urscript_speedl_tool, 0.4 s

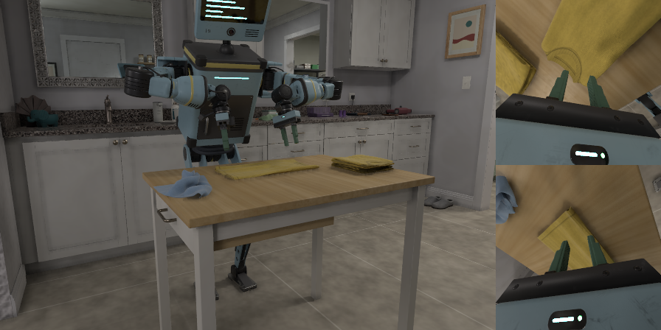R -86 165 1290, 12 95 -29, -1 29 96, 35. L 179 161 1388, 17 95 -27, -77 30 56, 37. Base. Camera 1017, 0 18 98, 100 1 0

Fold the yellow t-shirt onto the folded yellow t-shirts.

speedl(in_tool([-0.072, 0.014, -0.020, -0.25, 0.08, 0.59]), a=5) # right
rq_move(163) # right
speedl(in_tool([0.075, -0.042, -0.002, -0.24, -0.11, -0.59]), a=5) # left
rq_move(162) # left
set_base([0.000, 0.000, 0.000])
